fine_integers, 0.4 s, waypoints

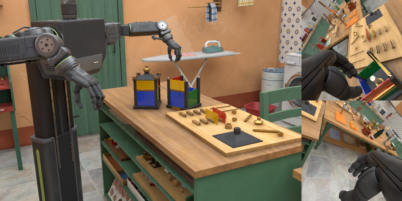R 416 -342 302, 0 0 -100, 94 34 0, 40, tips 13 13 104, 18 66 105, 3 66 106, -10 66 102, -23 68 92. L 188 678 277, 0 2 -100, -98 18 0, 24, tips 12 -21 104, 20 -58 105, 6 -58 105, -8 -34 55, -18 -33 50. Base. Camera 1060 -1078 572, -49 83 -26, 86 50 -3
41563,-34206,30177,17988,25744,-20,4022,1259,1303,10417,1765,6571,10539,338,6598,10578,-1044,6615,10231,-2320,6780,9190,18756,67776,27732,-19969,24054,175,2423,1232,-2101,10431,1964,-5777,10530,556,-5792,10491,-837,-3376,5499,-1808,-3280,4961,0,0,0

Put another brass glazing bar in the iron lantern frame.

41141,-34019,30370,18079,25698,-18,4071,1272,1304,10409,1762,6590,10526,336,6643,10527,-1048,6678,10224,-2303,6749,9191,18362,67970,27684,-19965,24057,170,2400,1237,-2092,10433,1953,-5718,10553,551,-5732,10519,-847,-3405,5387,-1785,-3284,4967,2365,-1264,-486
